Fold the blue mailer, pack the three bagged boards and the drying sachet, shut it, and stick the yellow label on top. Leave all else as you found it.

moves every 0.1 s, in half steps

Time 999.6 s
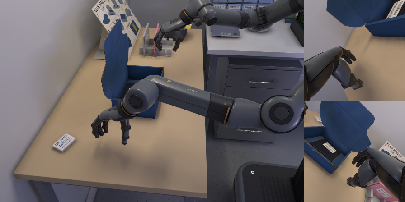C538 R513636516489599500401489504047t517515623i526578624m506578624r485578621e622620548 L463657404487598483584502446069t516496623i527411625m506411625r484411621e575611374

R549498599500500493500
R549500599500502493500
R548502598500502493500
R546502597499502494500
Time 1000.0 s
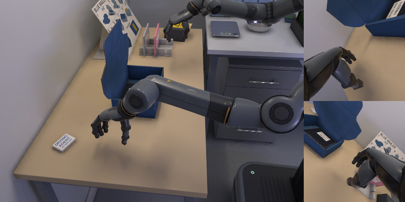C538 R524636537494600500400494504047t517515623i526578624m506578624r485578621e635616557 L463657404487598483584502446069t516496623i527411625m506411625r484411621e575612374

R546502597499500494500
R548502598500500493500
R548500598500502493500
R546500594
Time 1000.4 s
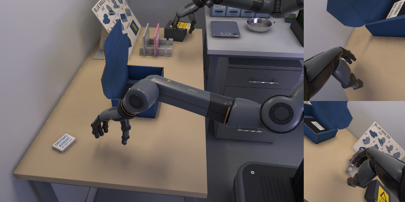C538 R534636559498600500400498505047t517515623i526578624m506578624r485578621e646612563 L463657404487598483584502446069t516496623i527411625m506411625r484411621e575612374

R537500576501500496500
R528500554501500496500
R513500529
hold
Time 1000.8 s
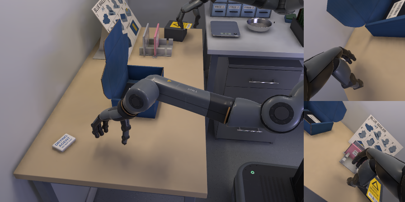C538 R540636571500600499400500505047t517515623i526578624m506578624r485578621e652609565 L463657404487598483584502446069t516496623i527411625m506411625r484411621e575612374

hold
hold
B501500500
B508500500
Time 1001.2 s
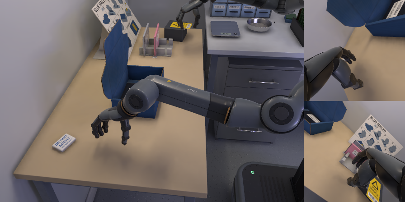C538 R540636571500600500400500505047t517515623i526578624m506578624r485578621e651609565 L463657404487598483584502446069t516496623i527411625m506411625r484411621e575612374

B520500500
B534500500
B546500501
B554500501
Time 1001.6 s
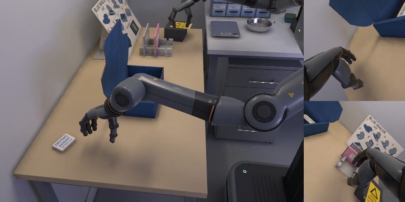C538 R528635573500600500400500505047t517515623i526578624m506578624r485578621e638609567 L450656406487598483584503446069t516496623i527411625m506411625r484411621e561612376

B556500501
B554500501
B548500501
B538500500
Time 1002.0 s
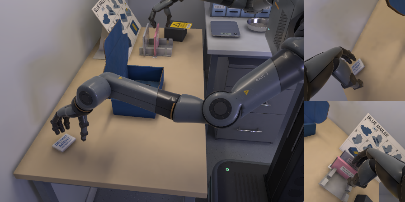C538 R503636577500600500400500505047t517515623i526578624m506578624r485578621e615609571 L427657409487598483584502446069t516496623i527411625m506411625r484411621e539611380

B525500500
B511500500
hold
hold
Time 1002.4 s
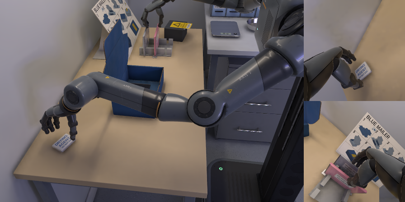C538 R497636578501600500400501505047t517515623i526578624m506578624r485578621e608609572 L420657410487598483584502447069t516496623i527411625m506411625r484411621e532611381

hold
hold
hold
hold
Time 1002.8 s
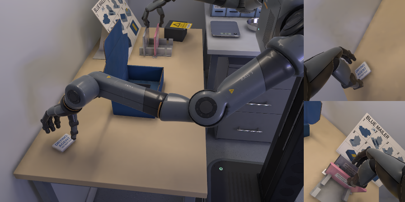C538 R497636578500600500400500505047t517515623i526578624m506578624r485578621e608609572 L420657410487598483584502446069t516496623i527411625m506411625r484411621e532612381

hold
R510500500501500508500t500503500i500498500m500497500r500497500
R514506500501500516500t500505500i500496500m500495500r500495500
R519518501502500518500i500496500
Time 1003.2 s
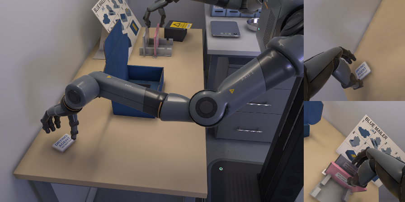C538 R499636578495600500400495505042t517517623i526576624m506575624r485576621e613611571 L420657410487598483584502446069t516496623i527411625m506411625r484411621e532612381

R518530503502500518500t500504500i500496500m500495500r500495500
R512544501t500503500i500496500m500495500r500495500
R503552500499500504500t500503500i500496500m500495500r500495500
R498546499t500503500i500496500m500495500r500495500
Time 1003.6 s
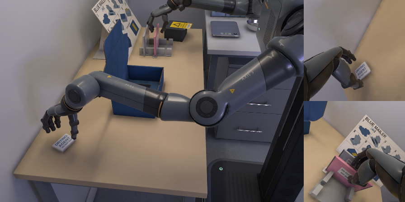C538 R501645578486599501401486505033t517521623i526571624m506569624r485570621e619616567 L421657410487598483584502446069t516496623i527411625m506411625r484411621e532611381

R500534500t500503500i500496500m500495500r500495500
R500518500t500504500i500496500m500495500r500495500
Ri500496500m500495500r500495500
Rt500504500i500496500m500495500r500495500
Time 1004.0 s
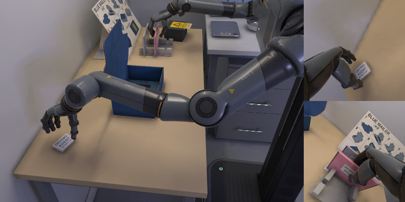C538 R501650578486599501401486505024t517525623i525567624m506564624r486564621e619617566 L421657410487598483584502446069t516496623i527411625m506411625r484411621e532612381

Rt500504500i500496500m500495500r500495500
Rt500504500i500496500m500495500r500495500
Rt500504500i500496500m500495500r500495500
Rt500504500i500496500m500495500r500495500
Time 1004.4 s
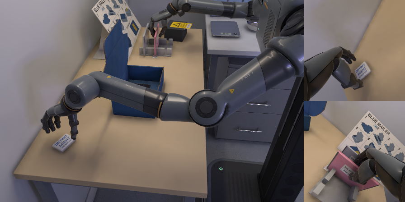C538 R501650578486599501401486505013t517529623i525561624m506557625r487557621e619617566 L420657410487598483584502446069t516496623i527411625m506411625r484411621e532612381

Rt500504500i500496500m500495500r500495500
R500494500t500504500i500496500m500496500r500496500
R500484500t500499500i500496500m500500499
R502468501i500496500m500500499
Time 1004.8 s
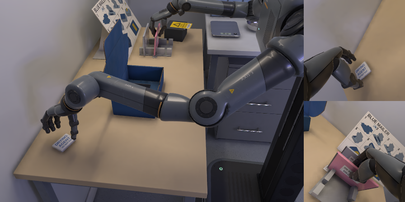C538 R501648578486599501401486505007t517531624i524556625m506554625r487553621e619617566 L420657410487598483584502446069t516496623i527411625m506411625r484411621e532612381

R503456500i500495500
R501456498t500505499i500499499m500499500r500497500
R500464500t501514497i500495498m500497499
R498478499t502521494i499492496m500495498
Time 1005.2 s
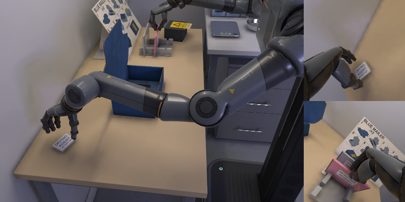C538 R501640578486599501401486505001t517535623i524553624m506553624r487550621e619614568 L421657410487598483584502446069t516496623i527411625m506411625r484411621e532612381

R500492500t502519493i499491496m500494497r500501500
Rt499496502i500501501m500500501r500502500
Rt500497502i500500501
Rt500499502i500499501
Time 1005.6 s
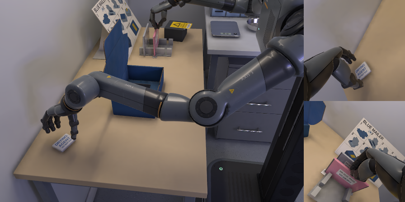C538 R501639578486599501401486505000t517540622i524553624m506551624r487551621e619614568 L420657410487598483584502446069t516496623i527411625m506411625r484411621e532612381

Rt500502501
Rt500504500
R498500499t501507498i500495498m500498499
R497502500t502515494i499490496m500495498
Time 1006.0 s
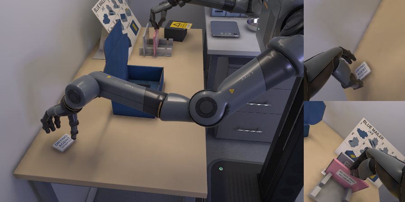C538 R501639578486599501401486505000t516541624i524552625m506551625r487551621e619614568 L421657410487598483584502446069t516496623i527411625m506411625r484411621e532612381

Rt501508497i500494498m500497499
Rt501502499i500497499m500499500
hold
hold
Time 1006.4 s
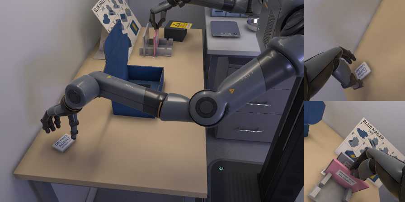C538 R500639578486599501401486505000t516541623i524551625m506550625r487551621e618614568 L421657410487598483584502446069t516496623i527411625m506411625r484411621e532612381

hold
hold
R498498499500500493500t501502499i500498499
R496498499500500486500t500498500i500504500m500505500r500505500
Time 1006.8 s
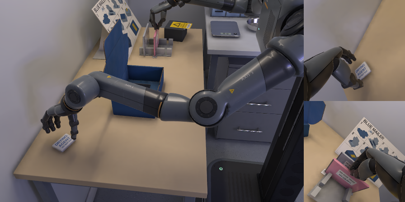C538 R500639578488599501401488505000t516540623i524551625m506550625r487551621e617614569 L421657410487598483584502446069t516496623i527411625m506411625r484411621e532612381

R494498501498502482500t500489501i501516502m500515502r499513501
R496498502498502482500t500484501i501516501m500517501r498518501
R497496500501500488500t500486500i501514499m500512499r499512500
R500498500501500496500i501507499m500508499r499508499
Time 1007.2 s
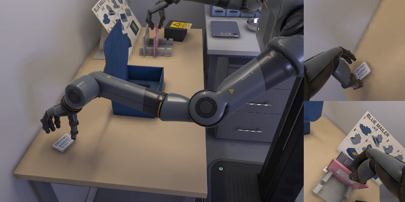C538 R500639578499600500400499506024t516527624i525567625m506566625r486568622e612610571 L420657410487598483584502447069t516496623i527411625m506411625r484411621e532612381

hold
hold
R500502500
R500506500
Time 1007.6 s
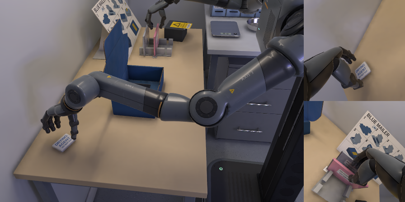C538 R500639579500600500400500506030t516524623i526570625m506571625r485571621e612610571 L421657410487598483584502446069t516496623i527411625m506411625r484411621e532612381

R500518500
R500530500
R501540498
R500540500
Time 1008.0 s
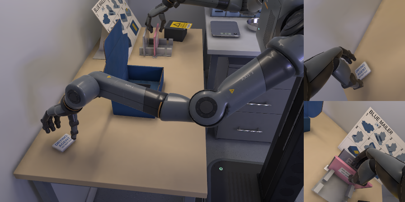C538 R500645578500600500400500506031t516524623i526570625m506571625r485571621e612612570 L421657410487598483584502446069t516496623i527411625m506411625r484411621e532612381

R500534500
R500524500
R500512500500500500500
hold
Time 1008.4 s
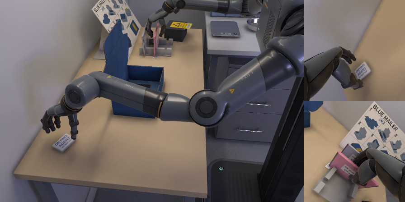C538 R500650579500600500400500506031t516524623i526570625m506571625r485571621e613614569 L421657410487598483584502446069t516496623i527411625m506411625r484411621e532612381

hold
Rt501503500i500497500m500497500r500497500
Rt501505500i499494500m500495500r500495500
Rm500495500
Rt500504500i499494500m500495500r500495500
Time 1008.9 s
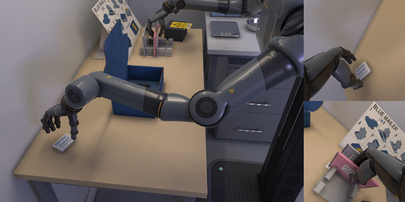C538 R500650578500600500400500506021t517528623i525565625m506566625r486567621e613614569 L421657410487598483584502446069t516496623i527411625m506411625r484411621e532612381

Rt500503500i499494500m500495500r500495500
Ri499494500m500494500r500495500
Rt500503501i499494500m500494500r500495500
Rt500503501i499494500m500494500r500495500
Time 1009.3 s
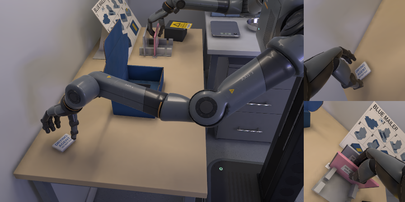C538 R500650578500600500400500506012t517531624i525559625m506560625r486561621e613614569 L421657410487598483584502446069t516496623i527411625m506411625r484411621e532612381

Rt500504500i499493500m500494500r500495500
Rt500507499m500494499r500495500
Rt500506498i500496498m500499499r501493500
Rt501513496i499492496m500498498r501492500
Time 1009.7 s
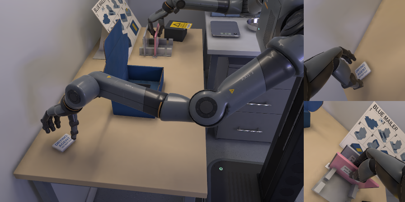C538 R500650578500600500400500506006t517533624i524555626m506555625r487553621e613614569 L421657410487598483584502446069t516496623i527411625m506411625r484411621e532612381

Rt502520493i499488495m500496498
Rt502522492i499486495m500495498r500496498
Rt502522492i499486494m500495498r500495498
R500496500
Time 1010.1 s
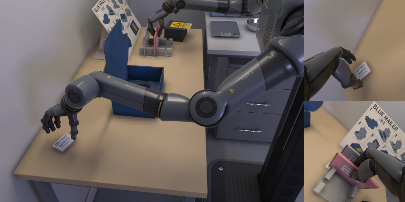C538 R500650578500600500400500506004t517534624i524554625m506554624r487551622e613614569 L420657410487598483584502446069t516496623i527411625m506411625r484411621e532612381

R500492500r500496498
R500486500m500496498r500496498
R501484498
R501486498
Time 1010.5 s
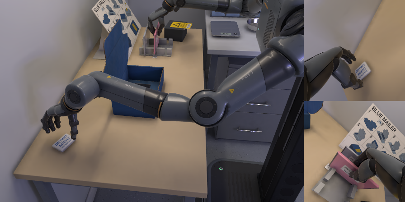C538 R500648578500600500400500506004t517534624i524554625m506554624r487551622e612613569 L420657410487598483584502446069t516496623i527411625m506411625r484411621e532612381

R502488501
hold
hold
hold
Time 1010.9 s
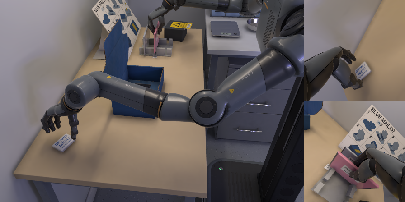C538 R500646579500600500400500506004t517534624i524554625m506554624r487551622e612613570 L420657410487598483584502446069t516496623i527411625m506411625r484411621e532612381

R500486497
R500468497
R504446488
R507434473
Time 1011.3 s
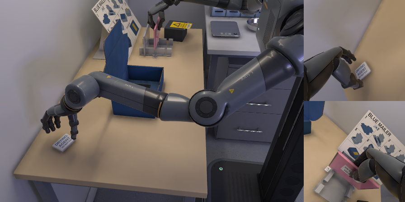C538 R500638577500600500400500506004t517534624i524554625m506554624r487551622e612611571 L420657410487598483584502446069t516496623i527411625m506411625r484411621e532612381

R507438449500500503500
R508450427501500506500
R505468410500502507500
R502482401501502508500
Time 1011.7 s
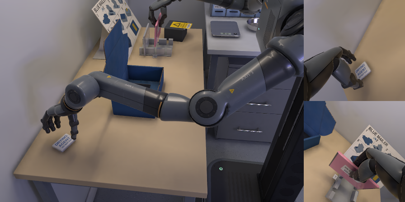C538 R501629560495600501400495507004t517534624i524554625m506554624r487551622e613611571 L421657410487598483584502446069t516496623i527411625m506411625r484411621e532611381

R500486397501502508500
R501486395500502510500
R500488397500502510500
R497490397502502511500
